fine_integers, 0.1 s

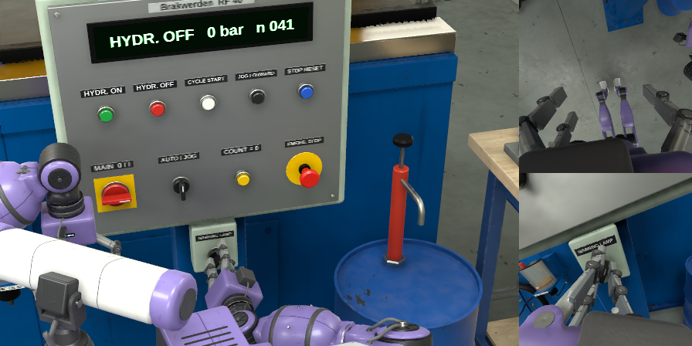R 676 -307 917, 100 0 0, 0 -84 -54, 12. L 488 -9 1048, 0 0 -100, 0 -100 0, 128. Camera -824 -76 2033, 84 -18 -51, -22 -98 -2
67588,-30736,91664,-18963,5580,-18981,1230,48824,-944,104777,-31410,-6,3,12800

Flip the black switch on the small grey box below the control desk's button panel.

67605,-30510,91764,-19925,4070,-19909,1024,48816,-935,104779,-31417,-6,5,12800
